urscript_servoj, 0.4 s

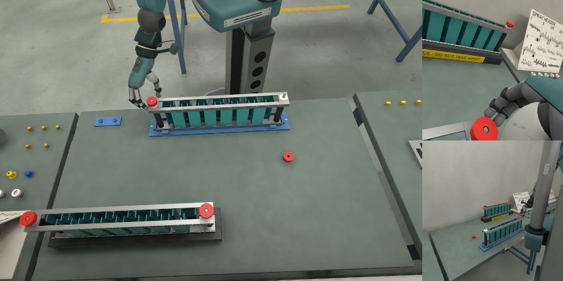R joints -39 31 127 -16 20, 432 338 160, -9 20 -98, 92 39 0, 44, tips 14 18 124, 24 77 126, 6 76 125. Torso joints 736. Base. Camera 420 900 773, -16 -48 -86, -93 37 -4
servoj([-0.6857, 0.5327, 2.2096, -0.2741, 0.3536])
rq_move(139)
set_thumb([0.014, 0.018, 0.124])
set_index([0.024, 0.077, 0.126])
set_middle([0.006, 0.076, 0.125])
set_torso([0.736])
set_base([0.000, 0.000, 0.0000])

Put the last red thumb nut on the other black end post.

servoj([-0.6851, 0.4851, 2.2154, -0.2330, 0.3530])
rq_move(140)
set_thumb([0.015, 0.018, 0.124])
set_index([0.024, 0.076, 0.125])
set_base([0.000, 0.000, -0.0003])
